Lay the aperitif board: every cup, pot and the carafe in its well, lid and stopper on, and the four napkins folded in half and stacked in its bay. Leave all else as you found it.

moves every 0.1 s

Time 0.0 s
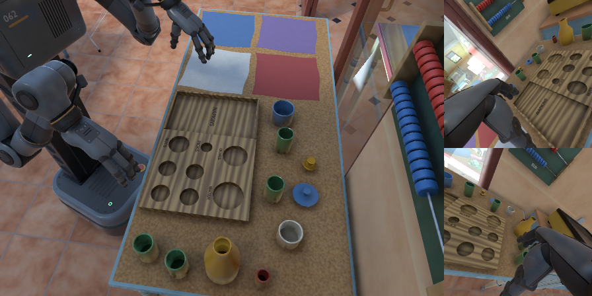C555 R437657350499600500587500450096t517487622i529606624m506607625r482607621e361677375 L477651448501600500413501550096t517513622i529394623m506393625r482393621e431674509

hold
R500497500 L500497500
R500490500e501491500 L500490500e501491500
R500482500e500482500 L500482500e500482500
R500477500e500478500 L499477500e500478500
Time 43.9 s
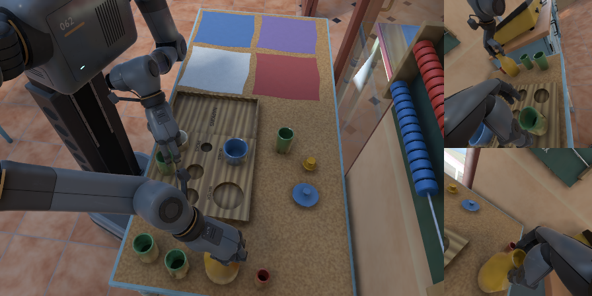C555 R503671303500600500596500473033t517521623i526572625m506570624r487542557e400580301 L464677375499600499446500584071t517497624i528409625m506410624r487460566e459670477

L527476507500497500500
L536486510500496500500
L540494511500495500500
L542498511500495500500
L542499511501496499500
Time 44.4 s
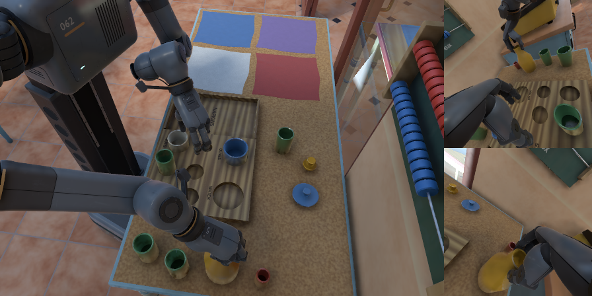C555 R503671303500600500596500473033t517521623i526572625m506570624r487542557e400580301 L482671380499600499441500580071t517497624i528409625m506410624r487460566e463669478

R500498500 L542499511501495499500
R500495500 L542499512500495499500
R500490501e500491502 L542499512500495499500
R500485501 L541499512500495500500
R500480501 L541499512500495500500
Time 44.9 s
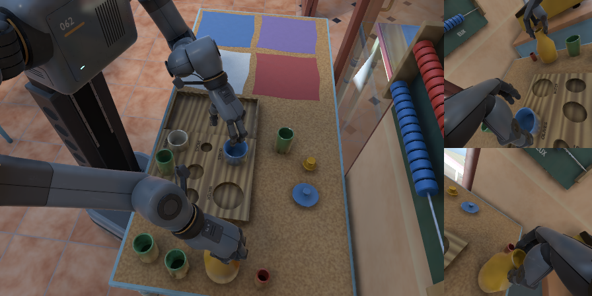C555 R503667303500600500596500473033t517521623i526572625m506570624r487542557e399577302 L507671386499600500433499574071t517497624i528409625m506410624r487460566e468667480

R500476502 L541499511500495499500
R501474508 L541498511500496499500
R502477516 L542498512500495499500
R502485523 L542499512500495499500
R502492529 L542499512500495500500
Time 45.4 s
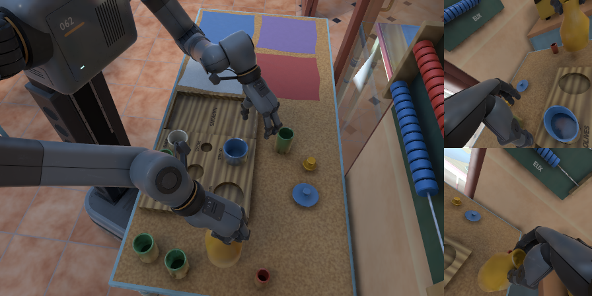C555 R503657311500600500596500473033t517521623i526572625m506570624r487542557e397573303 L530670392499600500427500568071t517497624i528409625m506410624r487460566e475664480

R502498532 L541499512500495500500
R503499532 L540499511500495499500
R503499531e512499502 L536503510500496499500
R503499531e514498503 L531507509500497499500
R502499532e514499503 L522513506500498499500
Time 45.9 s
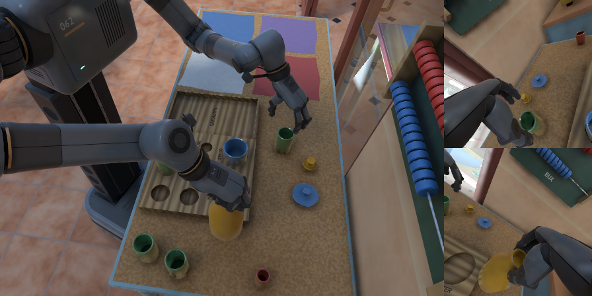C555 R505657328500600500596500473033t517521623i526572625m506570624r487542557e403573304 L550672397499600500422499563071t517497624i528409625m506410624r487460566e482660479

R502499532e514500503 L514518505500498499500
R502498532e515501503 L507518503
R502498531e516500504 L502515501
R502499529e516500504 L500510500
R502500527e516501505 L500507501
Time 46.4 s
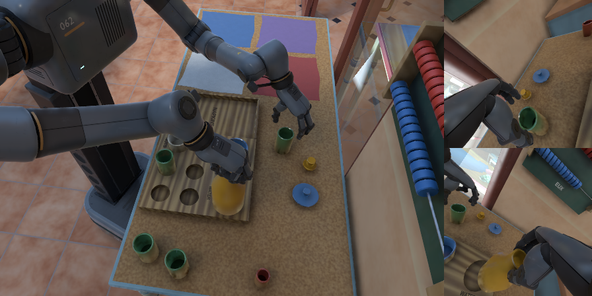C555 R507657345500600500596500473033t517521623i526572625m506570624r487542557e411573305 L553680398500600500421500562071t517497624i528409625m506410624r487460566e481660480

R502504523e515503504 L500503500
R501507518e513505503
R500509511e509504502
R500509505
R500507502
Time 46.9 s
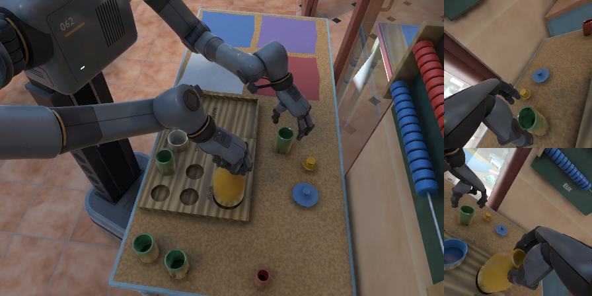C555 R507661352500600500596500473033t517521623i526572625m506570624r487542557e418575307 L553681398500600500421500562071t517497624i528409625m506410624r487460566e480661480

R499504501
R499502500
hold
hold
hold
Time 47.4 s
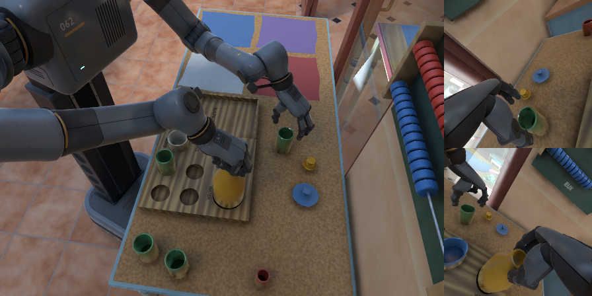C555 R507663352500600500596500473033t517521623i526572625m506570624r487542557e418577307 L553681398500600500421500562071t517497624i528409625m506410624r487460566e480661480

R500499500
R500500501
R500502501500500501500
R500502500
R500502500
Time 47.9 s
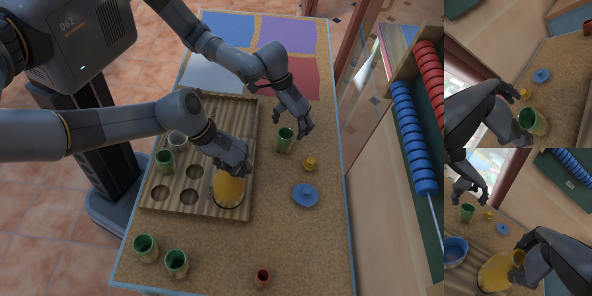C555 R507664352499600500596501473033t517521623i526572625m506570624r487542557e419577307 L553681398500600500421500562071t517497624i528409625m506410624r487460566e480661480

R499503500
R499505501
R500506501
R500506500
R499505500
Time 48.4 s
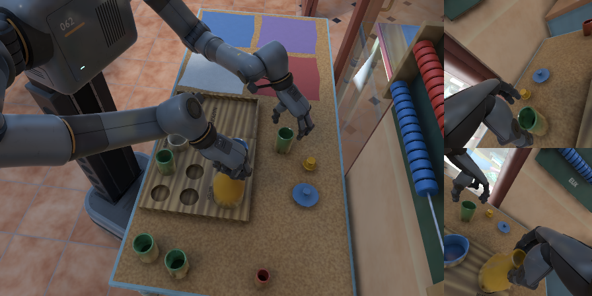C555 R507667352499600500596501473033t517521623i526572625m506570624r487542557e420579307 L553681398500600500421500562071t517497624i528409625m506410624r487460566e480661480

R499504500
R500503500
hold
R499501501
hold
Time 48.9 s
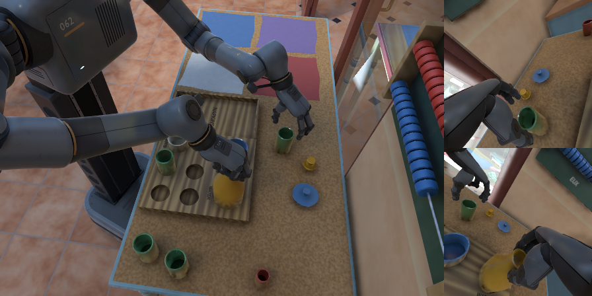C555 R507669352499600500596501473033t517521623i526572625m506570624r487542557e420580307 L553681398500600500421500562071t517497624i528409625m506410624r487460566e480661480

R500501500
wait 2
R500502500t502516497i499491499m500492498r500501499 L500502501
Rt501505499i500497499m500497499r500501500 L500505501
Rt500499500i500501500m500501500r500499500 L500509500
Rt500499500i500501500r500499501 L500512500
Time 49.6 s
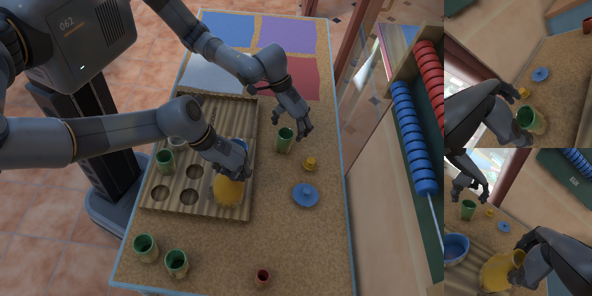C555 R507669352499600500596501473036t517519623i526573625m506571624r487542557e420581307 L553684398500600500421500562071t517497624i528409625m506410624r487460566e480661480

Rt500499500i500502500m500502500 L499515500
Rt500498500i500502500m500502500 L499515500
Rt500495500i501506500m500508500r500500501 L499513500
Rt500490500i501510500m500513500r500499505 L499511501
Rr500499505 L499507501
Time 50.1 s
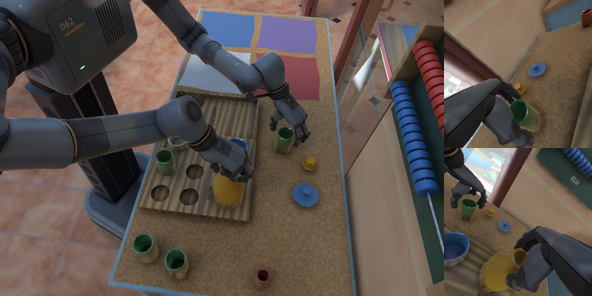C555 R507669352499600500596501473054t516512623i527582625m506582625r487541561e420581307 L553691399500600500421500562071t517497624i528409625m506410624r487460566e477662481

Rr500499506 L500504500
Rr500499504
Rr500500503
Rr500500502
hold
R500499500 Lt500498500i500501500m500503500
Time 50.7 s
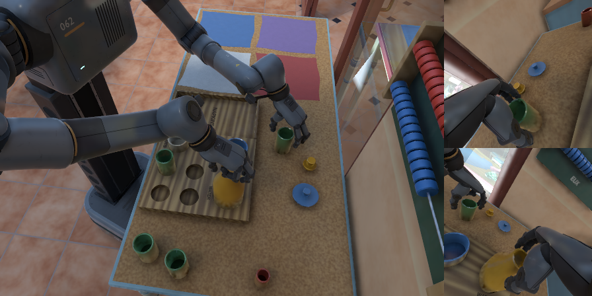C555 R507669352499600500596501473060t516508623i527585625m506585624r487540566e420581307 L553691398500600500421500562071t517497624i528409625m506410624r487460566e477663481

R500496500 Lt500496500i500503500m500505500
R500493500 Lm500505500
R499488500 Lt500496500i500503500m500505500
R499482500 Lt500496500i500503500m500505500
R500475499e494483502 Lt500496500i500503500m500505500
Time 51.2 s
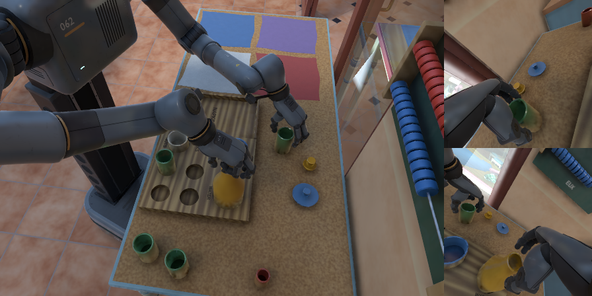C555 R507662352499600500596501473060t516508623i527585625m506585624r487540567e418578307 L553691398500600500421500562059t517491624i527414625m506418625r487460566e477663481

R502472496e492481502 Lt500496500i500503500m500505500
R506475484500499500500e489485501 Lt500496500i500503500m500505500
R510482472500498500500e487490499 Lt500496500i500504500m500505500
R513492464500498500500e490496498 Lt500496500m500505500
R514501460500498500500e495501498 Lt500496500i500504500m500499500
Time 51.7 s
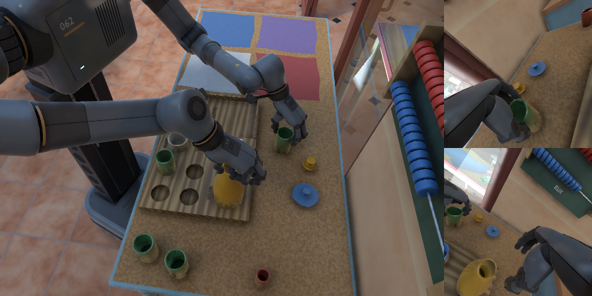C555 R512653339499600500597501475060t516508623i527585625m506585624r487540567e413571307 L553691398500600500421500562048t517486624i527419625m506424625r487460566e477662481

R515504459499498499500e497502498 Lt500501500i500505500
R515503460499498499500 Li500505500
R514503461500498500500 Lt500497500i500501500m500502500
R514504460500498500500 Lt501489499i500504499m500506499r500500498
R514506460500498499500 Lt501482498i499507499m500509498r500500497
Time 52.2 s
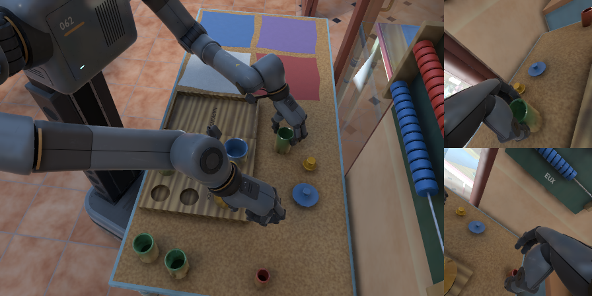C555 R520656317499600500598501480060t516508623i527585625m506585624r487540567e413572306 L553691398500600500421500562045t517484624i526421625m506424625r487460565e477662481

R514509461500498499500 Lt501482497i499510499m500509498r500500497
R513516464499498499500 Lt501481496i499511498m500510497r500500497
R511523467499498500500 Li499512498r500500497
R509529473499497500500e516515503 Lr500500497
R507532480500497499500e516517503 Lt502481497r500500497
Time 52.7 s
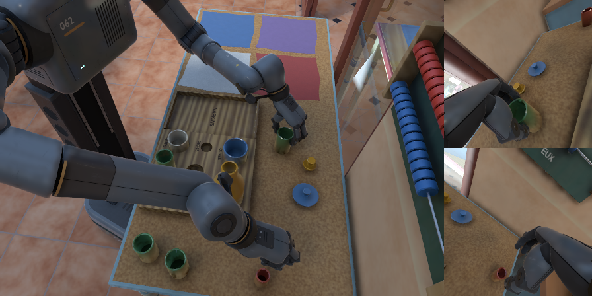C555 R526666300499600500599500484060t516508623i527585625m506585624r487540567e420579307 L553691398500600500421500562043t516484623i526422625m506425624r487460561e477662481

R504533486500498499500
R503531489499499500500 Lt503481497m500509498r500499498
R502527493499499500500
R502523496
R501519498 Li499510499r500499499
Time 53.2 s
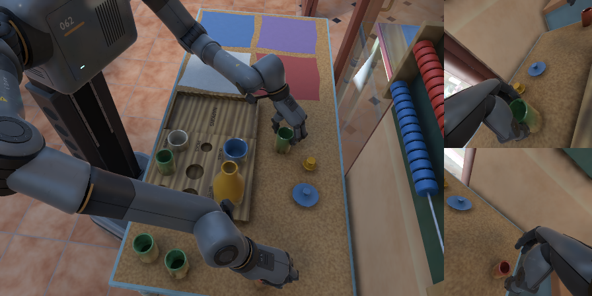C555 R527683295500600500599500486060t516508623i527585625m506585624r487540567e426589308 L553691398500600500421500562043t516484624i526422625m506426624r487459558e477662481

R500515499
R499511500
R500506500 Lr500499499
R500502500
R500501500
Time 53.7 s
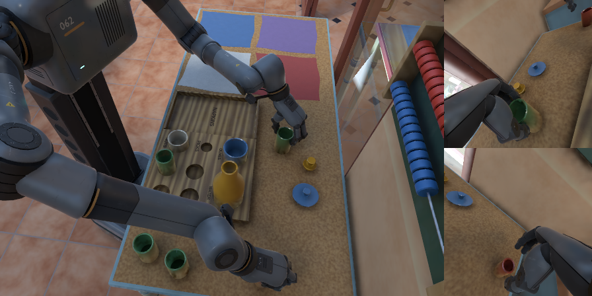C555 R527687295500600499599500486060t516508623i527585625m506585624r487540567e427593309 L553691398500600500421500562043t517484624i526422625m506426624r486457557e477662481

hold
hold
R500502500t500504500i500497500m500497500
R499505500i500499500m500499500
R499509501t501509500i500496500m500496500r500500499
R500512501t500501500i500499500m500499500r500500501e505506503
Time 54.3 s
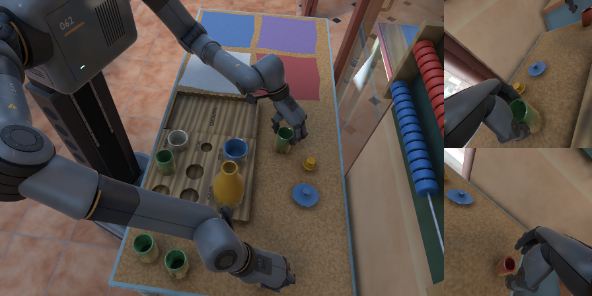C555 R527690295500600499599500486053t517513623i527583625m506583624r487540566e428594309 L553691398500600500421500562043t517484624i526422625m506426624r486457556e477662481

R500515501t501507500i500495500m500496500r500500499
R500516500501500500500t500498500i500499500m500499500r500500501
R499515501
R500511500
R500507500
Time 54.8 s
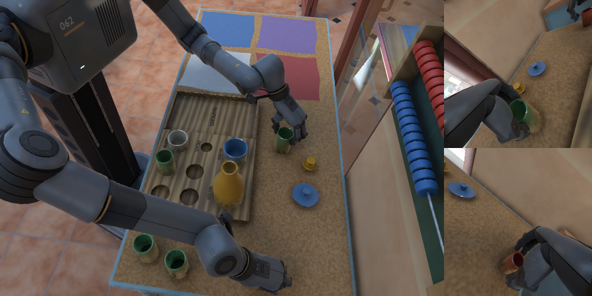C555 R527697295500600501599501486051t517513623i527580625m506581624r487540567e430599310 L553691398500600500421500562043t517484624i526422625m506426624r486457556e477662481

R500504500
hold
hold
hold
Rt500503500i500497500m500497500
Rt500505500i500495500m500495500
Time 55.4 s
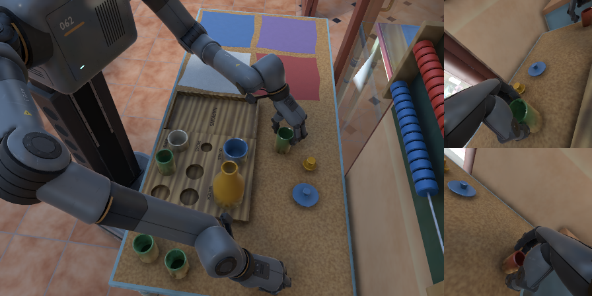C555 R527699295500600500599500486050t517513623i527580625m506580625r487540567e430600311 L553691398500600500421500562043t517484624i526422625m506426624r486457556e477662481

Rm500495500
Rt500504500i500495500m500495500
Rt500504500i500495500m500495500
Ri500495500m500495500
Rt500504500i500495500m500495500
